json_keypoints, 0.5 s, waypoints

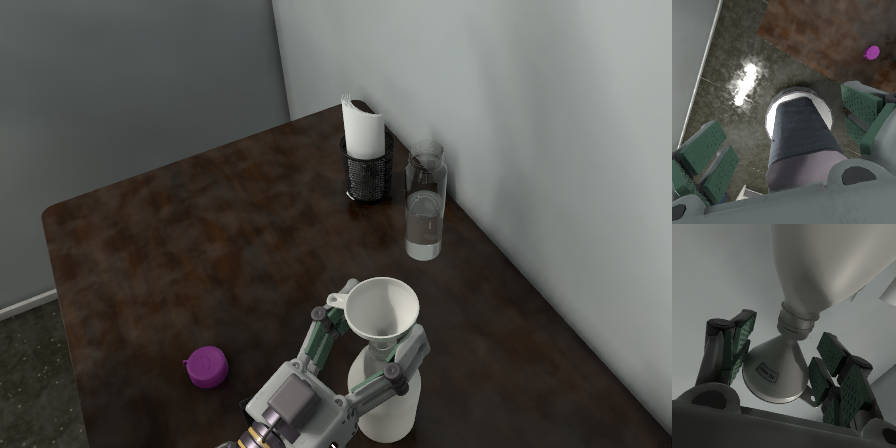R 482 -611 194, 88 -41 25, 42 91 0, 68. L 507 -18 492, 0 0 -100, 0 -100 0, 112. Camera 145 -721 711, 63 28 -72, 33 -94 -8
{"right": {"points": [376.4, -562.1, 163.7, 463.0, -651.0, 193.9, 500.1, -571.7, 194.1]}, "left": {"points": [507.5, -18.7, 611.5, 507.3, -84.4, 491.4, 507.3, 47.6, 491.7]}}

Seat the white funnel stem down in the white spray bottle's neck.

{"right": {"points": [376.9, -562.7, 152.8, 464.0, -650.6, 182.9, 500.1, -573.4, 183.2]}, "left": {"points": [507.3, -18.7, 611.5, 507.3, -84.5, 491.4, 507.2, 47.5, 491.7]}}
